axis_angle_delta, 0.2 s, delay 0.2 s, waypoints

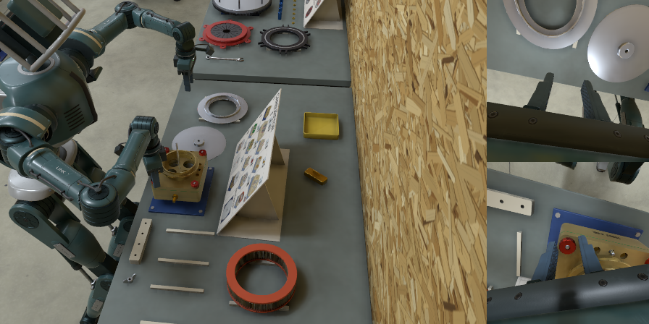R 346 -91 935, 0 0 -100, -45 89 0, 32. L 373 361 983, 0 0 -100, 0 -100 0, 43. Base. Camera 743 -1135 2019, -8 72 -68, 99 10 -1

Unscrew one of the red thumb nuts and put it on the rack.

right position: 0.0 0.0 0.1; rotation: 0.00 0.00 -1.00 25.5
left position: 0.1 0.1 0.1; rotation: -0.96 -0.09 0.25 0.8
base: -0.1 0.0 0.0
